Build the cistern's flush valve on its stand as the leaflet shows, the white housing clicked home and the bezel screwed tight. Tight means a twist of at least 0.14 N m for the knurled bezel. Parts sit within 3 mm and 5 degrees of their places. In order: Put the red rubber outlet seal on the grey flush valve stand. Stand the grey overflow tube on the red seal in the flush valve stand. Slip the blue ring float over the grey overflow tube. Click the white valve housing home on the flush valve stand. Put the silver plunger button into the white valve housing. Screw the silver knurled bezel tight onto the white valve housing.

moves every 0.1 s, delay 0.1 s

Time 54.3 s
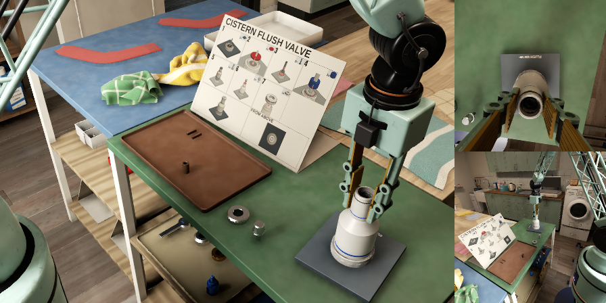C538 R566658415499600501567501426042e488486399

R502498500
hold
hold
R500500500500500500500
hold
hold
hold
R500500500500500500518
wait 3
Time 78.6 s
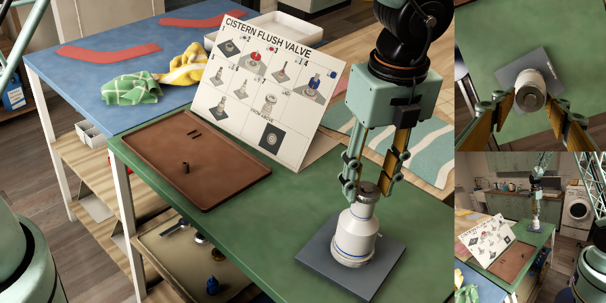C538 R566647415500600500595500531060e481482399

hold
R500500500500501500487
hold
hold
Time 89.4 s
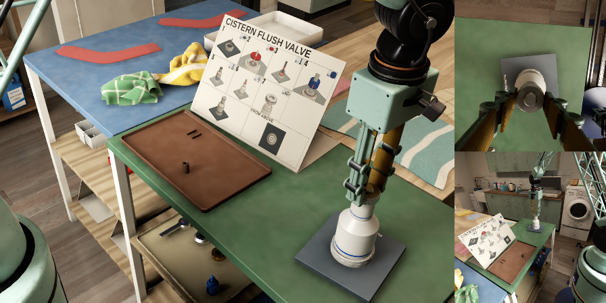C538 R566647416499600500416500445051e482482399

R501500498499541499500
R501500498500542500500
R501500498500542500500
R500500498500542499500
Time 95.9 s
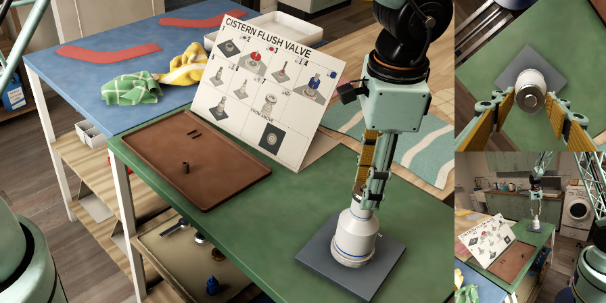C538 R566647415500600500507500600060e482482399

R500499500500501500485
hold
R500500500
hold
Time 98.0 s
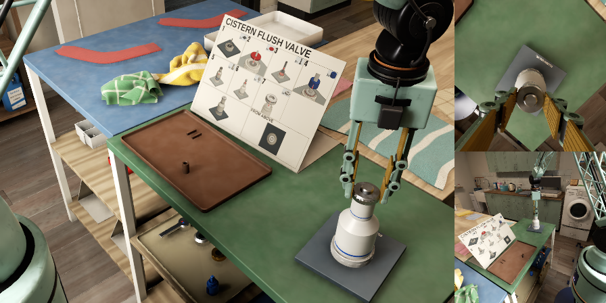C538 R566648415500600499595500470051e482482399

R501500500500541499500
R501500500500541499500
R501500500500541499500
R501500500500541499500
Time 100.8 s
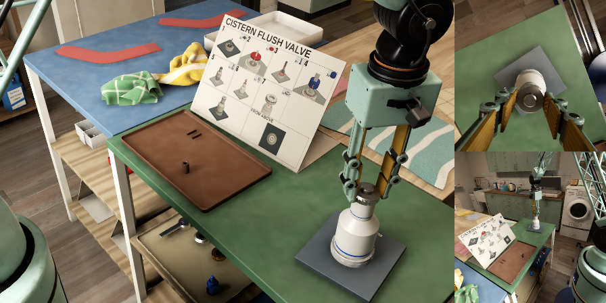C538 R566648416500600500401500483051e482482399

hold
hold
hold
R500500500500505500500
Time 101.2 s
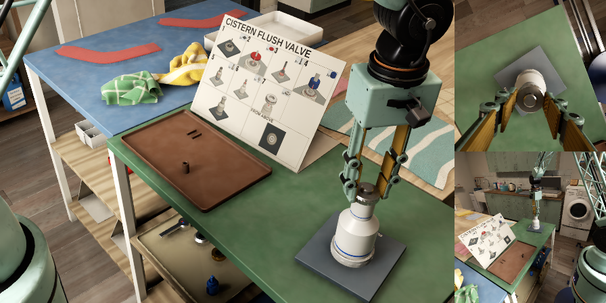C538 R566648416500600500402500483051e482482399

R500500500500511500500
R500500500500515500500
R500500500500516500500
R500500500500515500500
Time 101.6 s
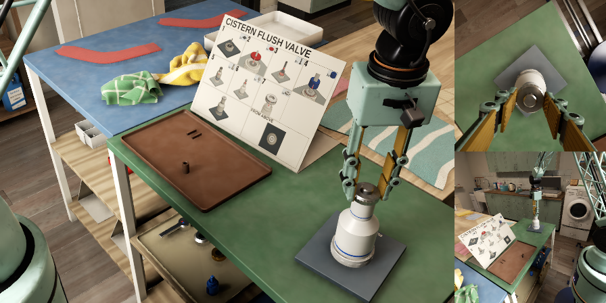C538 R566648416500600500400500498051e482482399

R500500500500515500500
R500500500500516500500
R500500500500516500500
R500500500500515500500
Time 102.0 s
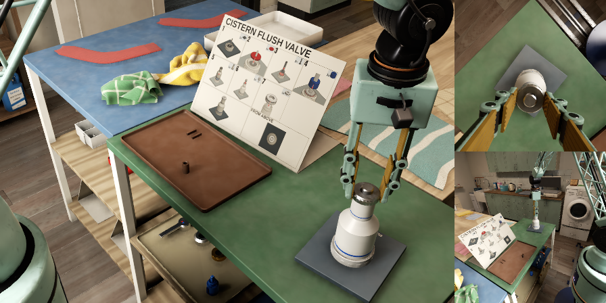C538 R566648416500600500402500519050e482482399

R500500500500516500500
R500500500500511500500
hold
hold
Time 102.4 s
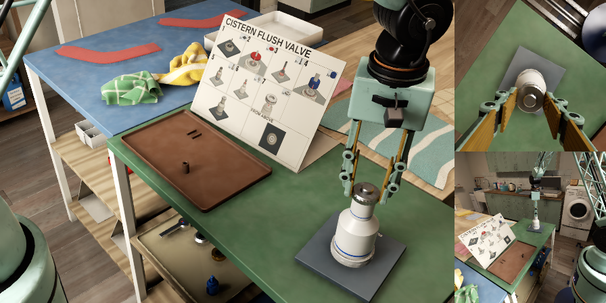C538 R566648416500600500406500534051e482482399

R500500500500502500521
hold
hold
hold
hold
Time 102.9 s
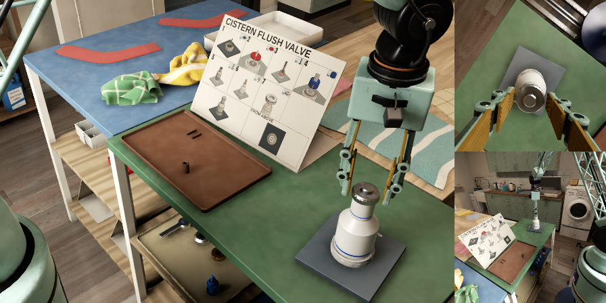C538 R566648416500600500406500535068e482482399

hold
R500499500
R500495500
R500488500
R500477500
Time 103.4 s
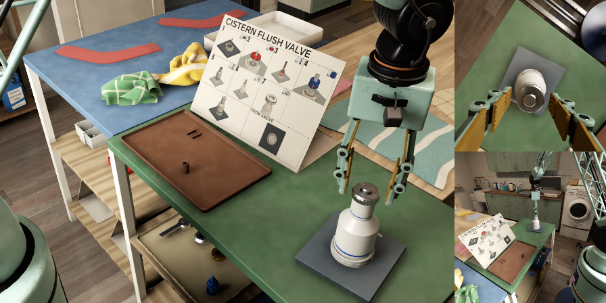C538 R566647416500600500406500535072e481482399

R500468500
R500463500
R500463500
R500473500
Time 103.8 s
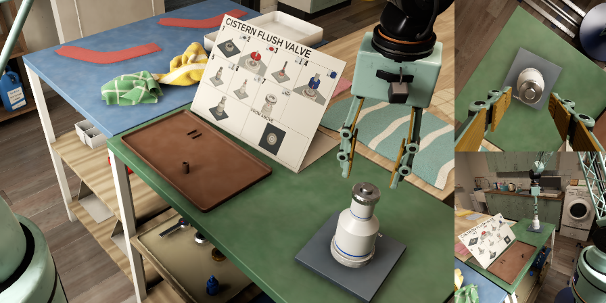C538 R566635416501600500406500535072e475477397

R500483500
R501493500
hold
hold
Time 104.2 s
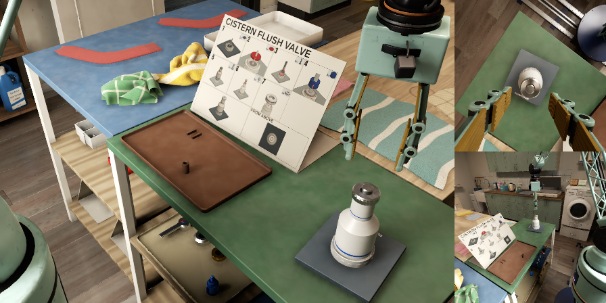C538 R566626416500600500406500535072e470475396

hold
hold
hold
hold
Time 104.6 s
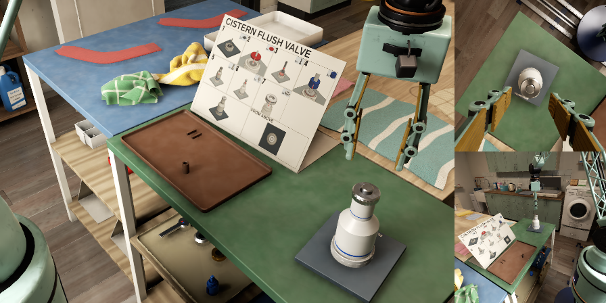C538 R566626416500600500406500535072e471475396

hold
hold
hold
hold
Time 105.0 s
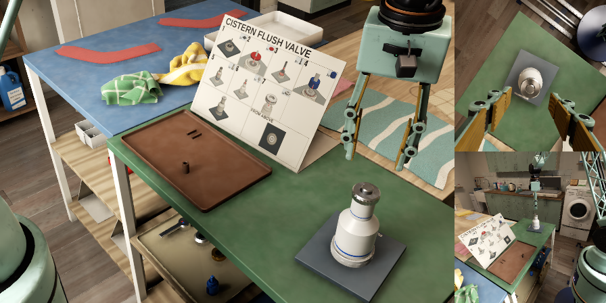C538 R566626416500600500406500535072e471475396

hold
hold
hold
hold
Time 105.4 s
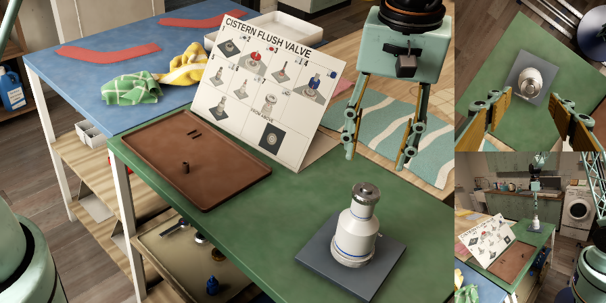C538 R566626416500600500406500535072e471475396

done
